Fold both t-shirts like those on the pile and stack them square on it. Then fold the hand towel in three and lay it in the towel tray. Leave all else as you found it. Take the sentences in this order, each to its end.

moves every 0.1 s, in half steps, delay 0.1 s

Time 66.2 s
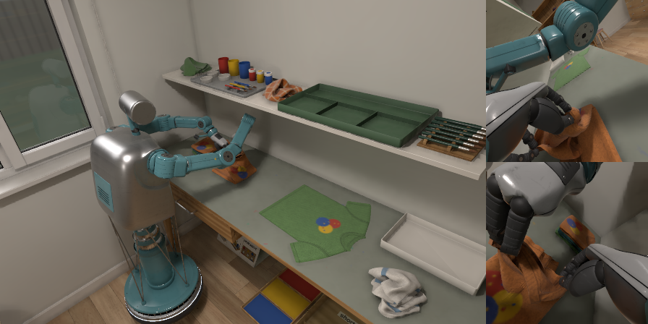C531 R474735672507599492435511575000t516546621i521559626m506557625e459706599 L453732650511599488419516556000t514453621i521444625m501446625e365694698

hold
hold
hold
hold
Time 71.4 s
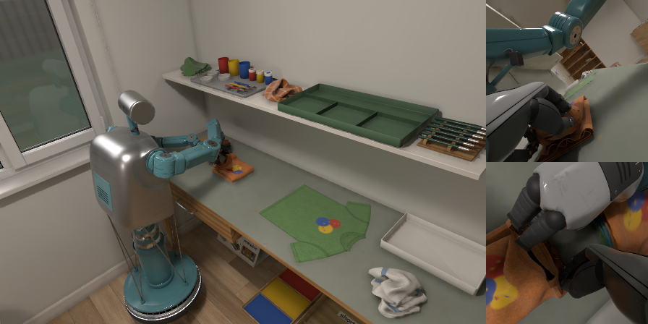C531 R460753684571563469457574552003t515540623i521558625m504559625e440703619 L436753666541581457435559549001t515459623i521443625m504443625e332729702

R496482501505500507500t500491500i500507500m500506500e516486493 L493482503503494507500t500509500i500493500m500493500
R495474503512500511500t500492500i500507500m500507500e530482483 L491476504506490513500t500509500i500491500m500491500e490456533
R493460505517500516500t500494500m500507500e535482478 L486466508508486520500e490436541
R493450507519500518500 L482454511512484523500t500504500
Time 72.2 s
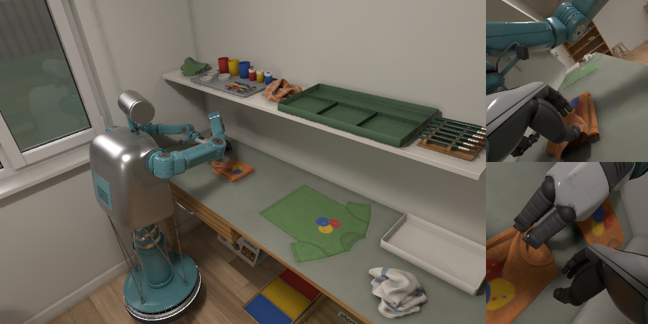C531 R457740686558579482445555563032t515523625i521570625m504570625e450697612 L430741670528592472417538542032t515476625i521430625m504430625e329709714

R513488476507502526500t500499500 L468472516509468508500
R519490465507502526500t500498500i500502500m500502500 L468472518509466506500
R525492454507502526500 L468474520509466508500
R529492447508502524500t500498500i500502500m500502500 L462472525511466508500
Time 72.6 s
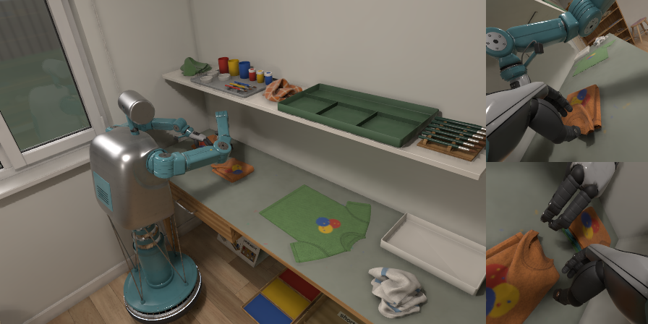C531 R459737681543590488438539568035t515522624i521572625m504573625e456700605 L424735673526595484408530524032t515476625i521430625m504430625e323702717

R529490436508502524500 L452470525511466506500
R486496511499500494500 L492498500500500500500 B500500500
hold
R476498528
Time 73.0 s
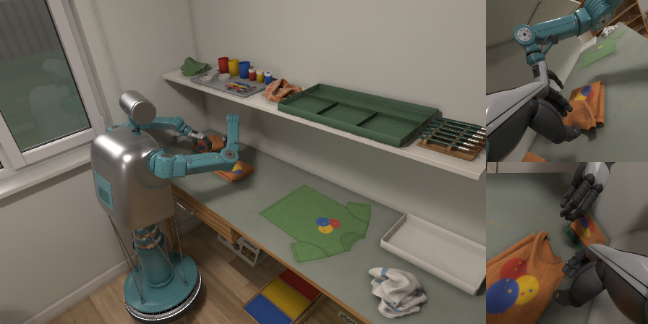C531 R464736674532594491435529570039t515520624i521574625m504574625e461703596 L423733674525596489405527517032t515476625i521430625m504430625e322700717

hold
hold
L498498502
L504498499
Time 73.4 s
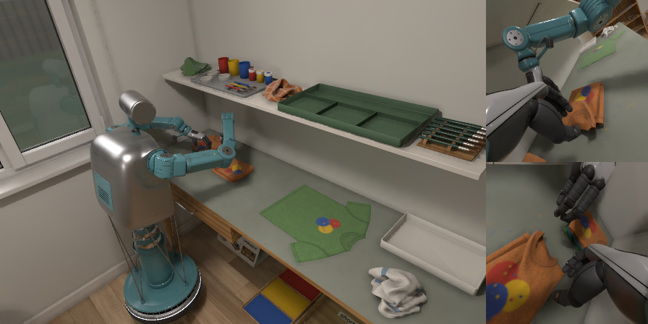C531 R462736677536593490436533569039t515520624i521574625m504574625e459702599 L423733674525596488405527518032t515476625i521430625m504430625e322700717

L511500498
L515502499
hold
hold
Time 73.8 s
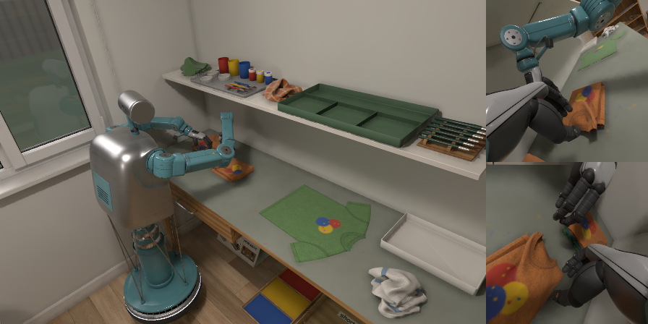C531 R461736677537592490436533569039t515520624i521574625m504574625e459702600 L424733674525596488405527517032t515476625i521430625m504430625e325701717

hold
hold
hold
Le502532492
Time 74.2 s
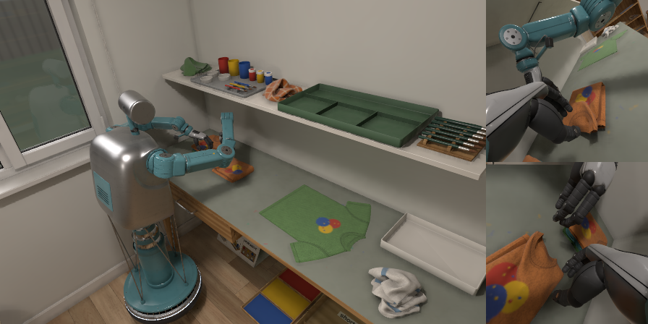C531 R461736677537592490436533569039t515520624i521574625m504574625e459702600 L425733674525596488405527517032t515476625i521430625m504430625e325701717

Le503562482
Le507574475
Le510572469
Le513572464
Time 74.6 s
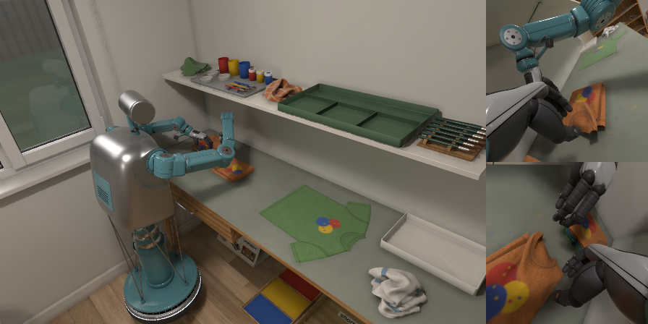C531 R461736677537592490436533569039t515520624i521574625m504574625e459702600 L425733674525596488405527517032t515476625i521430625m504430625e326711714

Le516572458
Le519570453
Le525566448
Le528564440
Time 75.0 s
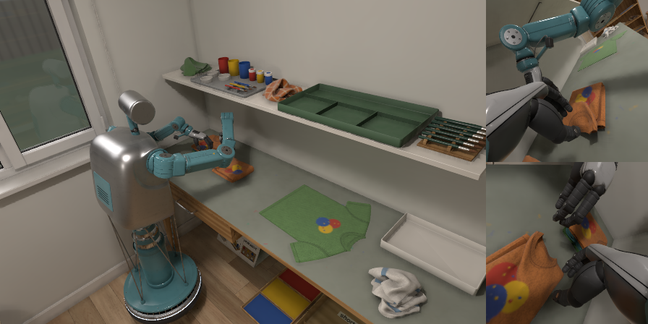C531 R461736677537592490436533569039t515520624i521574625m504574625e459702600 L425733674526596488405527517032t515476625i521430625m504430625e329726705

Le531560435
Le527542446
hold
hold
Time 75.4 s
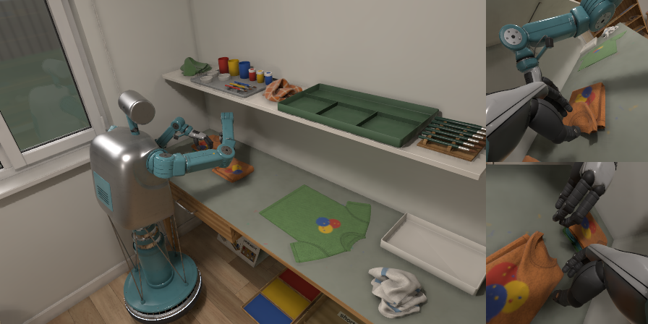C531 R461736677537592490436533569039t515520624i521574625m504574625e459701600 L425733674526596488405527517032t515476625i521430625m504430625e335738693

hold
R506498491502508502500t501497500i500502500m500502500
R512496478505516505500t501498500
R519492467511522506500i500501500m500501500
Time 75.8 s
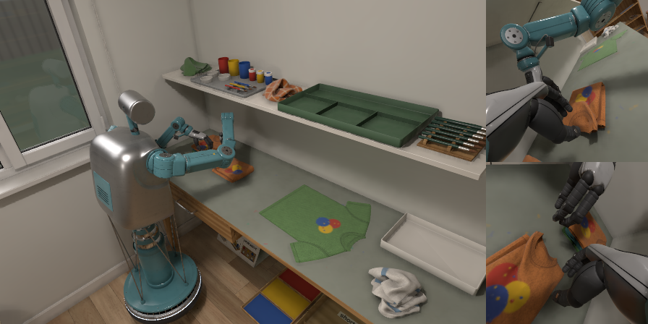C531 R462736676535593489438532572042t515519624i521575626m504576625e460702599 L425733674525596488405527517032t515476625i521430625m504430625e335738692

R524488460515528507500i500499500m500499500
R527488456515532507500i500499500
R527490454513532509500t500501500
R525492454515532509500
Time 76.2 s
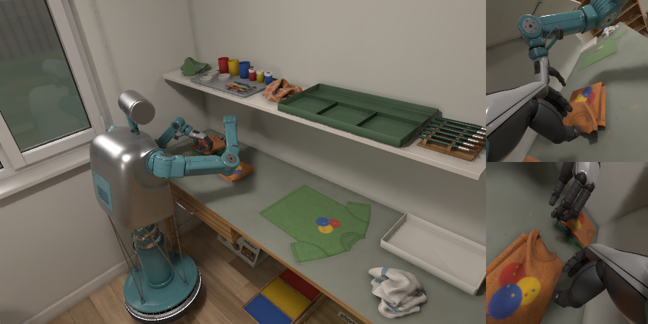C531 R467734667529595492453521586042t515518624i521575626m504575625e465706587 L425733674526596488405527517032t515476625i521430625m504430625e335738692

R526492452515532509500i500499500
R528494452515532507500t500501500m500499500
R528496452513532507500
R525496454513532509500t500505499i500497499m500498499
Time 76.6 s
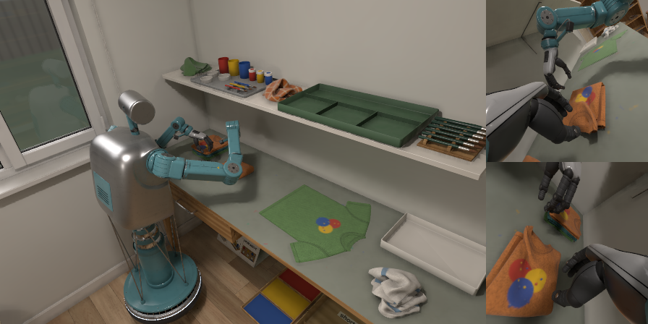C531 R472732658522598497474509596040t515519624i521574626m504575625e468709573 L425733674526596488405527517032t515476625i521430625m504430625e335738692

R525494454515532509500t500502500i500498500m500498500
R525492454515532509500t500504500i500497500
R526492452515532509500t499500500i500499500
R524490452515532507500
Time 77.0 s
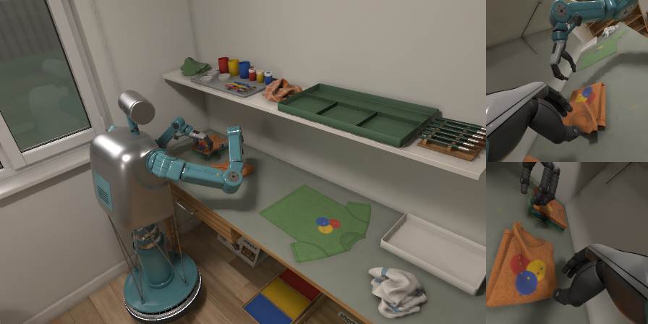C531 R477731648515599503497498600034t516523624i521571625m504573625e469712559 L425733674526596488405527517032t515476625i521430625m504430625e335738692

R523490454515532507500
R525490456513532509500m500499500
R525492456513532509500t500499500i500501500m500499500
R527494454515532507500t501504500i500498500m500498500
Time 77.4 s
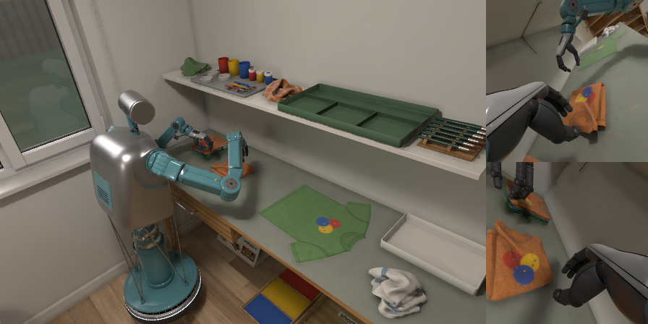C531 R482729638511599510521488597034t515522624i521571625m504572625e467712545 L425733674526596488405527517032t515476625i521430625m504430625e335738692

R525496454515530507500t500501500i500499500
R521496463511526506500t501505500i500497500m500498500
R517494475507520505500t500499500i500500501m500499500e495480464
R509496485506510503500m500501500e496488479
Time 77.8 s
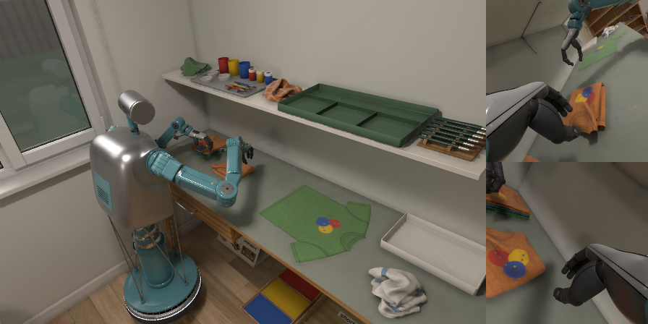C531 R487727630509598517542480589029t515525624i521569625m504570625e465710533 L425733674526596488405527517032t515476625i521430625m504430625e335738692

Ri500501500m500501500e498496491
R500502500500500500500
hold
hold
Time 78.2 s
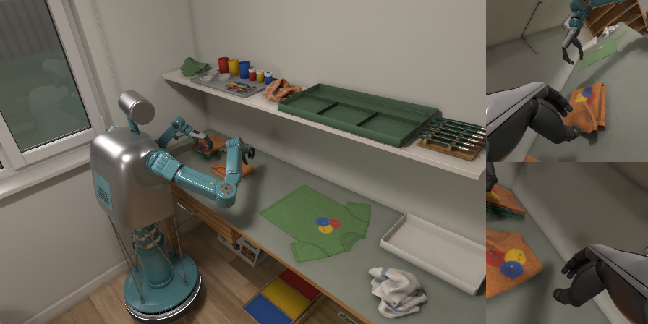C531 R488727629509598519544479587032t515523624i521570625m504571625e464708530 L425733674525596488405527517032t515476625i521430625m504430625e335738692

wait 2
B500496500
B500488500
B499478500
B499469500
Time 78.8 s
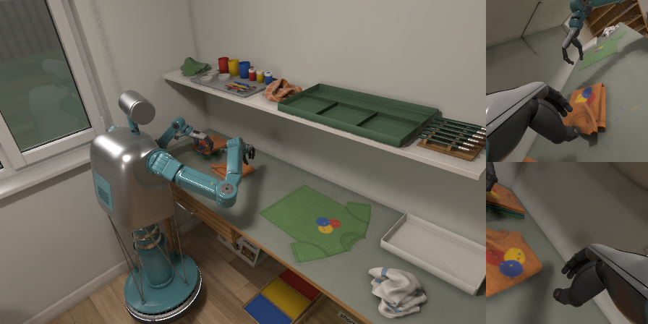C531 R489727628509598518544479587032t515523624i521570625m504571625e466708529 L426733672526596488405527517032t515476625i521430625m504430625e337738691

B499461500
B498455499
B498449499
B498443500
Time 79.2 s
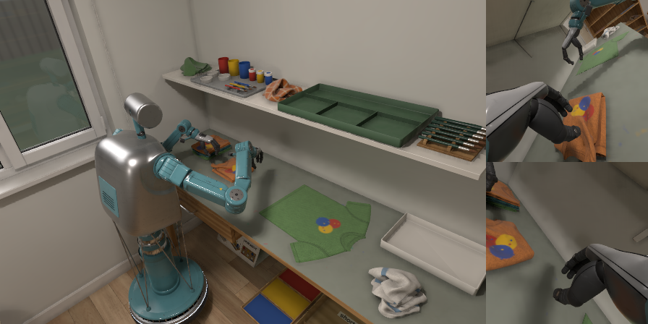C531 R499727618509598518544479587032t515523624i521570625m504571625e477708516 L436733662526596488405527517032t515476625i521430625m504430625e348738679

B498438500
B498435499
B498434499
B498433499
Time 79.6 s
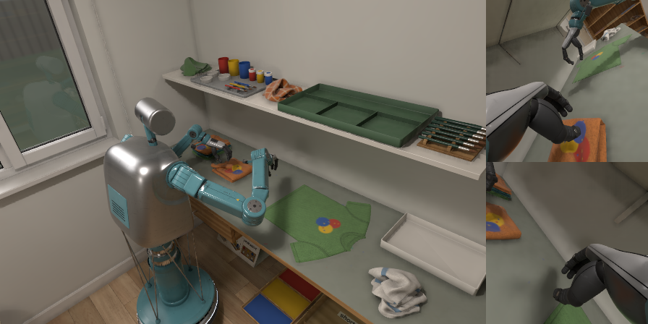C531 R519727595509598519544479587032t515523624i521570625m504571625e495708496 L456733640525596488405527517032t515476625i521430625m504430625e367738659

B498432499
B498433500
B498436500
B498441499
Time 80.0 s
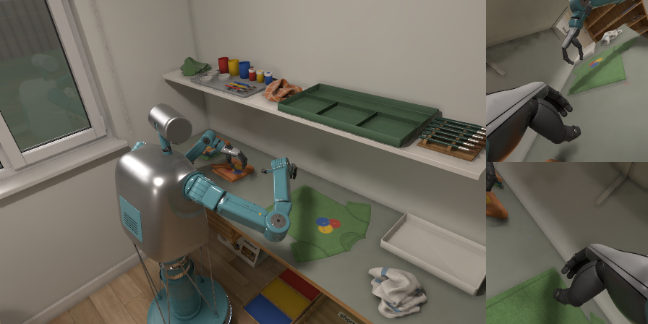C531 R540727572509598519545479587032t515523624i521570625m504571625e516708474 L477733617525596488405527518032t515476625i521430625m504430625e387738637

B498445499
B499450500
B499457500
B499465499
